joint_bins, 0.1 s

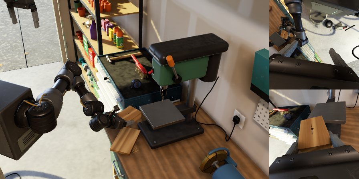R joints 89 -21 128 139 10 -92 53, 467 -441 199, 84 -29 -46, -33 -95 0, 88. L joints 161 -6 -116 56 38 115 -81, 312 -45 745, 0 0 -100, 0 100 0, 110. Torso joints 881. Camera -540 -912 1187, 75 31 -58, 38 -92 0

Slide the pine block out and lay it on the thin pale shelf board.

117 133 129 117 122 118 126 180 128 128 129 127 127 129 128 255 127
